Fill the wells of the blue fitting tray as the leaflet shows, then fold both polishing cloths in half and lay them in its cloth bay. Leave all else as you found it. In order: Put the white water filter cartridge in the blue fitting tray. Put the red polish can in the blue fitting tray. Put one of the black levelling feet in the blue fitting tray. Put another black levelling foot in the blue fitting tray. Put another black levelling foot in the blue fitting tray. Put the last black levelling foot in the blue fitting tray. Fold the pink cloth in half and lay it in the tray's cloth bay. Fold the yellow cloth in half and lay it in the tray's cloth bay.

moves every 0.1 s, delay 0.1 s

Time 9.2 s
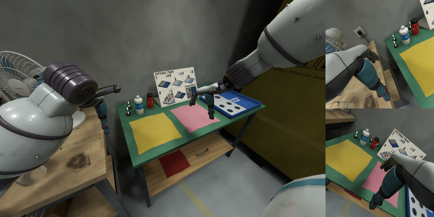C535 R551590372500600499450501587119t521487652i530630654m506630655e605449288 L432585345500600500550500413119t521513652i530370654m506370654e376595256 E470535

hold
R500498500 L500497500
R500492500e502493498 L500491500e501492500
R500483500e504487498 L500483500e502485499
R500476500501500500500e503480497 L500476500501500500500e503479499
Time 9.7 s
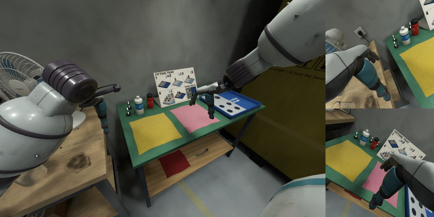C535 R551589372500600499450500587119t521487652i530630654m506630655e605449288 L432584345500600500550500413119t521513652i530370654m506370654e376596257 E470535

R501473500e498475495 L501472499e505479500
R500471500e496474494 L500471499e507479501
R499474500500500501500e498476496 L500474500500500501500e507480500
R499478500e501478499 L500477501e507481498
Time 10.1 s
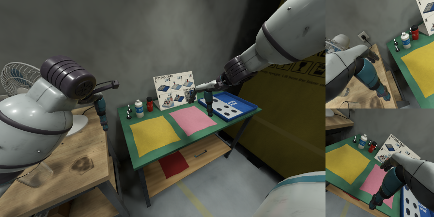C535 R550587375500600500450500587119t521487652i530630654m506630655e603449288 L430582348500600501550501413119t521513652i530370654m506370654e377597260 E470535

R500479500e503479500 L500478501e507482497
R501478500e504479500 L500478500e507482496
R500477499e503479499 L500478499501500500500e509483495
R500477499e503478499 L500477499e510483495
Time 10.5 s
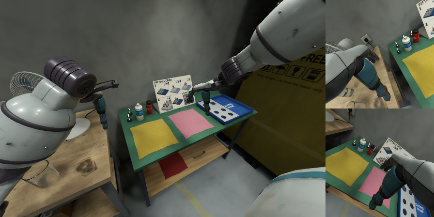C535 R548589378499600500450499587119t521487652i530630654m506630655e602451291 L428583351499600501550501413119t521513652i530370654m506370654e378599262 E470535

R500478500e504480501 L500479499e510482495
R500480501e504481502 L500481500e511483494
R500483500e504482504 L500484501499500500500e513486493
R500489500e509487507 L500490501e515489490
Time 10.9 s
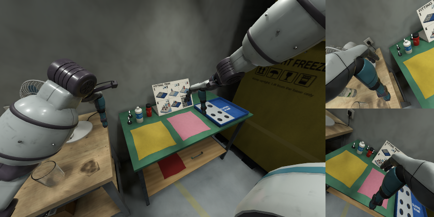C535 R545591383499600500450499587119t521487652i530630654m506630655e600453296 L425585356499600502550502413119t521513652i530370654m506370654e379603265 E470535

R500497500499500499500e510495509 L500499501499500500500e514498490
R500503501e506501508 L500505500e510506495
R500504500e501502503
L499499500500500500500
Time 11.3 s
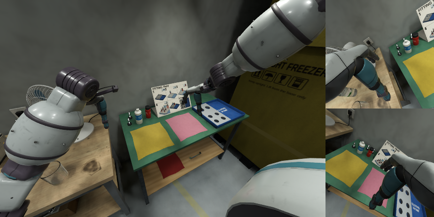C535 R543597387500600499450501587119t521487652i530630654m506630655e600457304 L423592360500600500550500413119t521514652i530370654m506370654e382609265 E470535

L500495500
hold
hold
R501499501
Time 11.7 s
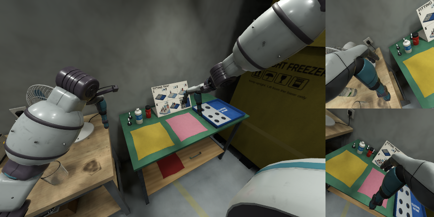C535 R543596387500600499450501587119t521487652i530630654m506630655e601457304 L423591360500600500550500413119t521514652i530370654m506370654e383609266 E470535

R502500502
R503500502501501500500
R504500501
R506500501501501501500
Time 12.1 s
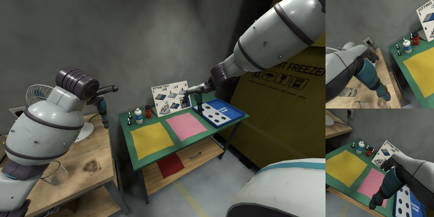C535 R544597387500600500451500587119t521487652i530630654m506630655e602457303 L423591360500600500550500413119t521513652i530370654m506370654e383609265 E470535

R507501502502501501500
R508502503502502500500e525515497 L500500500
R508502503502502500500e525515496
R508503503502502501500e525517496
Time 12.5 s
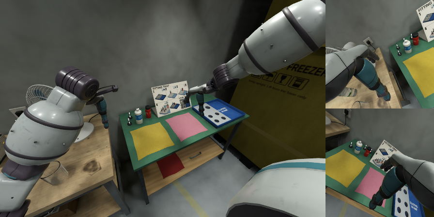C535 R547597388499600502453498588119t521487652i530630654m506630655e610462302 L423591360500600500550500413119t521514652i530370654m506370654e383609265 E470535

R508504502502502501500e528520496
R508505502501502500500e529522497
R508505502501502500500e530525497
R507507502501502501500e531528498
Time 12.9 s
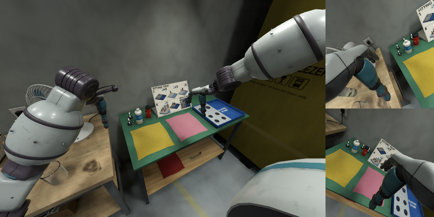C535 R550599389499600504455496589119t521487652i530630654m506630655e621469301 L423590360500600500550500413119t521514652i530370654m506370654e383609265 E470535

R506509501501502501500e531532498
R504509501e530535499
R502511500501501500500e529538500
R499511500501501500500e528540501
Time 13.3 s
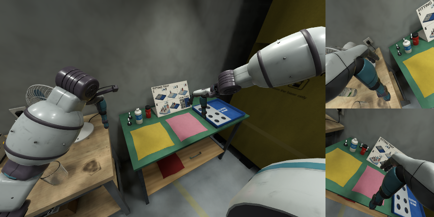C535 R552603390497600505457494590119t521487652i530630654m506630655e633482300 L423591360500600500549500413119t521514652i530370654m506370654e383609265 E470535

R497512498e526543502
R494513498499500501500e523545503
R491513498e520546505
R488513497499499500500e518547506
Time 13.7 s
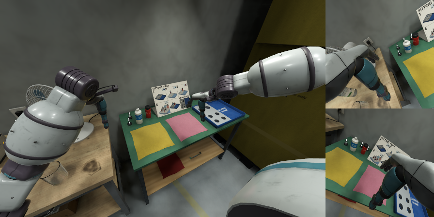C535 R550608389496600505458494591119t521487652i530630654m506630655e644500301 L423591360500600500550500413119t521514652i530370654m506370654e383609265 E470535

R486511497499498500500e515549507
R483513495499497500500e511549509
R481511495499497500500e506549511
R478510495499496500500e503547512
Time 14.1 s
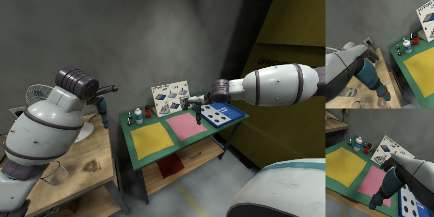C535 R543613387496600503455495589119t521487652i530630654m506630655e650520304 L423591360500600500550500413119t521514652i530370654m506370654e383609265 E470535

R476509494498496500500e499548514
R474508493498495500500e496546515
R473505493499495500500e495544515
R472504492499494499500
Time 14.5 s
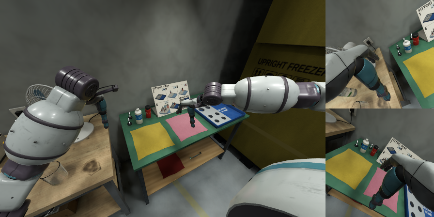C535 R533617385496600501449497586119t521487652i530630654m506630655e651540309 L423591360500600500550500413119t521513652i530370654m506370654e383609265 E470535

R471504491499494499500
R471501492499494499500
R472500492499494499500
R473500492499493499500
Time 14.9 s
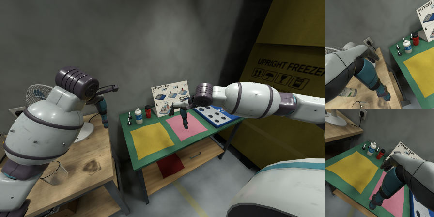C535 R521617381497600499442499582119t521487652i530630654m506630655e646557316 L423591360500600500550500413119t521514652i530370654m506370654e383609265 E470535

R474498492500493500500e484527514
R476497492500494500500e483521514
R477496492500494499500
R479496492500495499500
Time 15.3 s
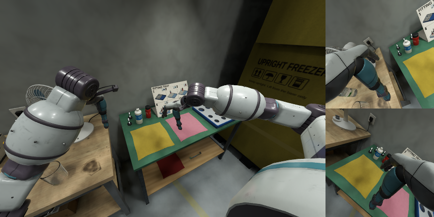C535 R510617378498600498435500576119t521487652i530630654m506630655e639569322 L423591360500600500550500413119t521513652i530370654m506370654e383609265 E470535

R481497493500495499500
R483497494500495499500
R486497494500496499500
R488496495500497500500
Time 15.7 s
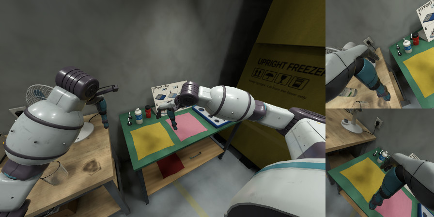C535 R503615375500600498429501571119t521487652i530630654m506630655e633577327 L423591360500600500550500413119t521514652i530370654m506370654e383609265 E470535

R491497496500497500500
R493498498
R496499499
R498499499
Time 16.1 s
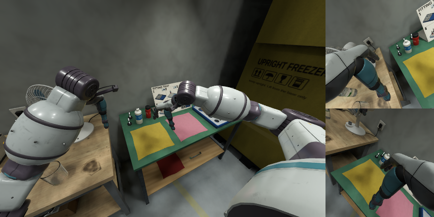C535 R499614374500600499427501568119t521487652i530630654m506630655e629580330 L423591360500600500550500413119t521514652i530370654m506370654e383609265 E470535

hold
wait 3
B500499500
B501496500
B501493500
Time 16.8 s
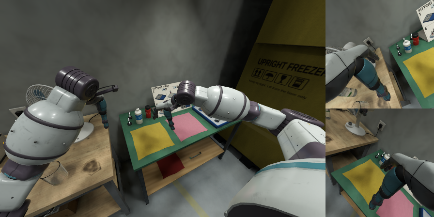C535 R499614373500600498427501569119t521487652i530630654m506630655e629580330 L423591360500600500550500413119t521514652i530370654m506370654e383609265 E470535

B502491499
B502489499
B503487499
B503484500
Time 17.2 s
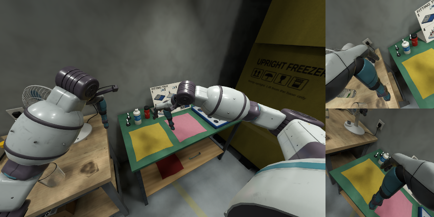C535 R499614373500600498427501569119t521487652i530630654m506630655e629580330 L423591360500600500549500413119t521514652i530370654m506370654e383609265 E470535

B504482499
B504480499
B504478499
B505475499
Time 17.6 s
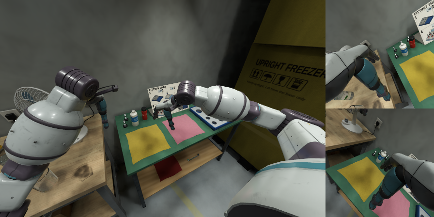C535 R499614373500600499427501569119t521487652i530630654m506630655e629580330 L423591360500600500550500413119t521513652i530370654m506370654e383609266 E470535

B505473498
B506472498
B506470498
B506468499
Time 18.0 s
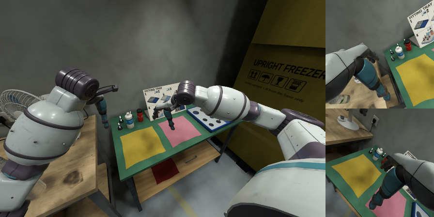C535 R499614373500600498427501569119t521487652i530630654m506630655e629580330 L423591360500600500550500413119t521513652i530370654m506370654e383609265 E470535

B506467499
B507466498
B508464498
B508462498
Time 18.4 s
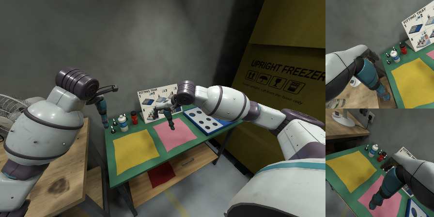C535 R499614373500600498427501569119t521487652i530630654m506630655e629580330 L423591360500600500550500413119t521514652i530370654m506370654e383609266 E470535

B507461498
B507461498
B508460498
B508460498
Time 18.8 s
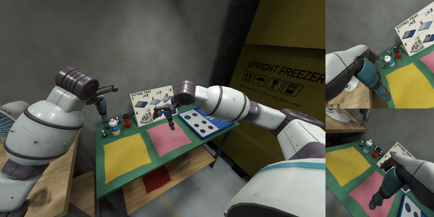C535 R499614373500600498427501569119t521487652i530630654m506630655e629580330 L423591360500600500550500413119t521513652i530370654m506370654e383609265 E470535

B508459497
B508458498
B509458498
B509458498
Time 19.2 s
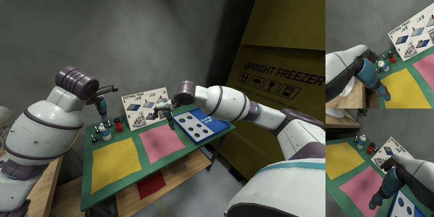C535 R499614373500600498427501569119t521487652i530630654m506630655e629580330 L423591360500600500550500413119t521513652i530370654m506370654e383609265 E470535

B508458497
B508458498
B508459498
B508459498
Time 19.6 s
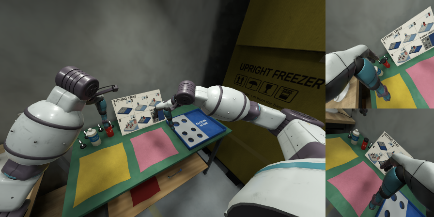C535 R499614373500600498427501569119t521487652i530630654m506630655e629580330 L423591360500600500550500413119t521514652i530370654m506370654e383609265 E470535

B508460498
B508460498
B508461498
B507462498
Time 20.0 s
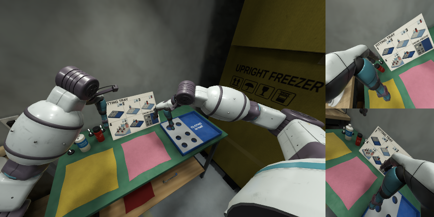C535 R499614373500600498427501569119t521487652i530630654m506630655e629580330 L423591360500600500550500413119t521514652i530370654m506370654e383609265 E470535

B507464498
B507465498
B507466498
B506468498
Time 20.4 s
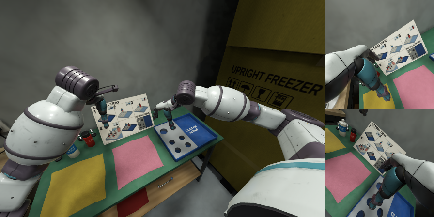C535 R499614373500600498427501569119t521487652i530630654m506630655e628580330 L423591360500600500550500413119t521514652i530370654m506370654e383609265 E470535

B506469498
B506471498
B506473499
B505475499
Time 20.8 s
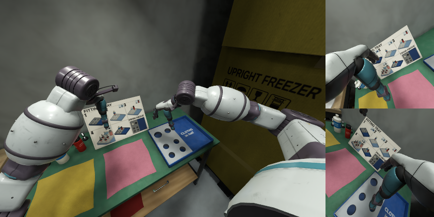C535 R499614373500600498427501569119t521487652i530630654m506630655e628580330 L423591360500600500550500413119t521514652i530370654m506370654e383609265 E470535

B504477499
B504479499
B504481499
B504483499
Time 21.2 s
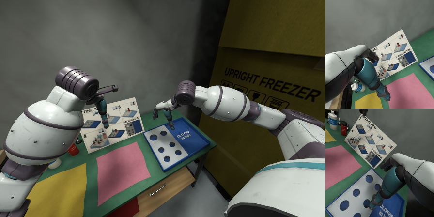C535 R499614373500600498427501569119t521487652i530630654m506630655e628580330 L423591360500600500550500413119t521513652i530370654m506370654e383609265 E470535

B503486499
B502488499
B502490499
B501493500
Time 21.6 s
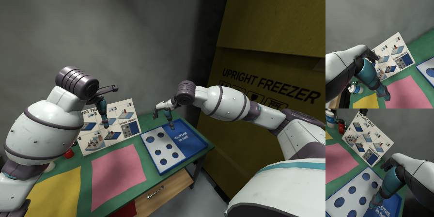C536 R499614373500600498427501569119t521487652i530630654m506630655e629580330 L423591360500600500550500413119t521513652i530370654m506370654e383609265 E470535

B501495500
hold
hold
hold
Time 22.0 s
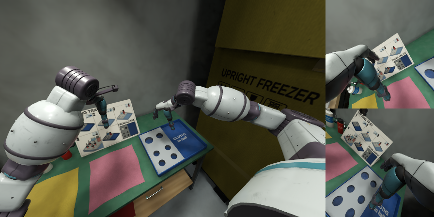C535 R499614373500600498427501569119t521487652i530630654m506630655e628580330 L423591360500600500550500413119t521514652i530370654m506370654e383609265 E470535

hold
hold
hold
E504502
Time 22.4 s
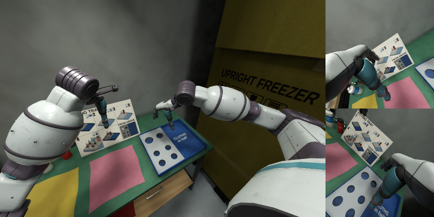C535 R499614373500600498427501569119t521487652i530630654m506630655e629580330 L423591360500600500550500413119t521514652i530370654m506370654e383609266 E470535

E524510
E553522
E582533
E595538
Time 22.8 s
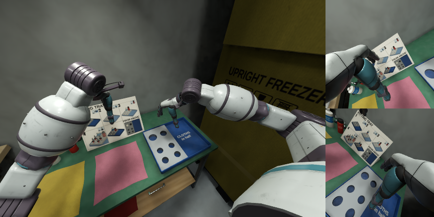C537 R510613373500600498433501574119t521487652i530630654m506630655e636580320 L434590365500600500543500410119t521513652i530370654m506370654e386608274 E475537

E585534
E557523
hold
hold
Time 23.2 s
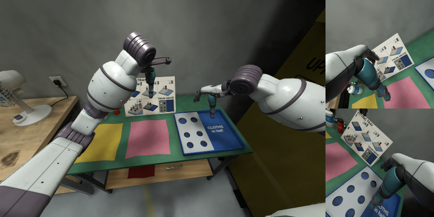C546 R560610361499600499463501593119t521487652i530630654m506630655e659577267 L485587380500600500508500400119t521514652i530370654m506370654e409605312 E495545

hold
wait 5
Li502500500m501500500
Li503500500m502500500
Li503500500m503500500
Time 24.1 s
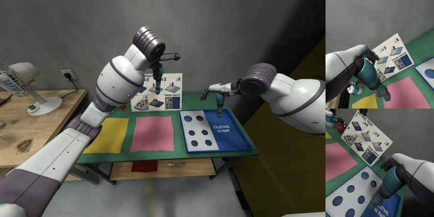C546 R565610358499600499467501594119t521487652i530630654m506630655e660576260 L491587381500600500504500400119t521514652i530371654m506370654e412605315 E497546

hold
hold
hold
hold
R505504508500497500500t500501501i500499501m500498500 L489504503500502500500t500499500i500504501m500502500e478492497
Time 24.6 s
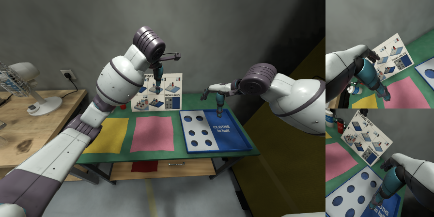C546 R565610358499600499467501594119t521487652i530630654m506630655e660576260 L491587381500600500504500400119t521514652i533371654m509370654e412605315 E497546

R511508518500494500500t500505501i500495501m500495500 L476509506500504500500t500495501i500508501m500505500e455482492
R517512528500491500500t500508501i500492501m500492500 L460514510500505500500t500492501i500510501m500508500e443483484
R520515535500489500500t500510501i500491500m500490500 L452517512500507499500t500492501i501510500m500510500e447494476
R523518539500488500500t500510500i500495498m500489500 L448520513500508499500t500493501i501504500m500505500e452503470
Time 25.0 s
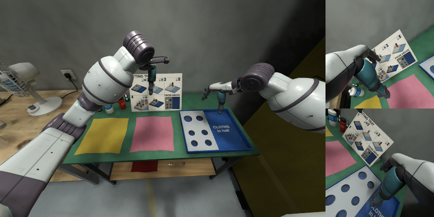C546 R570614367500600498457501590108t522493653i530619657m506624654e660577261 L480591384499600500499500400109t522507653i533380655m509376654e398600312 E497546

R525518541501487500500t500511500i500497498m500489500 L448520514500508499500t500494500i500503500m500505500
R526518541501487500500t500511500i500496499m500489500 L448520514500508499500m500504500
R526519540501487500500t500511500i500493500m500489500 L447520513500508499500t499500500i499500500m500501500
R525518540501487500500t500511500i500490500m500489500 L447520512500508500500t500494501i500504500m500504500
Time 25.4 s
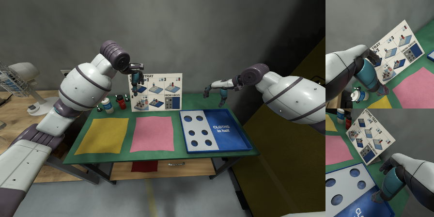C546 R580622384500600498441501581085t522506653i530614655m506610654e656582267 L458599389499600500486500401096t522500653i533385655m509383654e380601300 E497546

R524517540501487500500t500509500i500490500m500495500 L447520513500508500500t500499500i500500499m500502500e475506472
R524518540501488500500t500503500i500490500m500495500 L448520513500508499500t500496500i501500500
R524518539501488499500t500502500i500495500m500496500 L449521513500508499500t500491500i500503500m500505500
R522516535501489499500t500498500i501500500m500499500 L448519514501508500500t500501500i500499500m500499500
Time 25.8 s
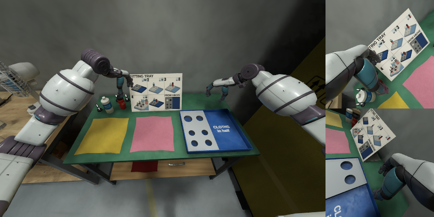C546 R591629400499600499427500568066t522515653i530601655m506601655e648588278 L437608394500600500474500403092t522497654i534385655m509385654e368602288 E497546

R518513528500491499500t500506500i500497500m500498500 L448520513500508500500i500499500m500499500
R513510521500493499500t499500500i500498500m500499500 L448520512500507500500
R508506515501495499500t500502500 L448519512500507500500
R504504507 L449519512500508500500
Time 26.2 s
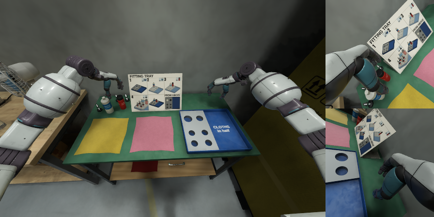C546 R598634411499600499419500558061t521518653i530599655m506599655e639590289 L415616400500600500463500407093t521498654i534385655m509385654e361601280 E497546

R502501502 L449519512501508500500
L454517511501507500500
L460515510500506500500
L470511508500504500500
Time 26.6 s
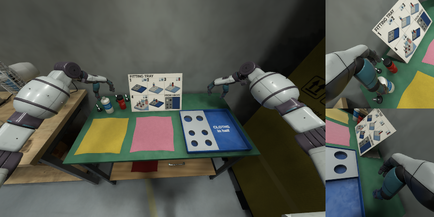C546 R598635413500600499418500557061t521517653i530599655m506599655e638591291 L395623405500600500453500412093t521499654i534385655m509385654e357599277 E497546

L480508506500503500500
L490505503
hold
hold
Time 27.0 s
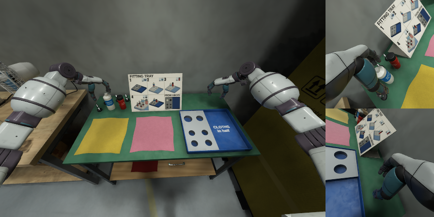C546 R598635413500600499418500557061t521517653i530599655m506599655e638591291 L387626407501600500450500414093t521499654i534385655m509385654e358598278 E497546

hold
L500499501
L500497508
L501494517
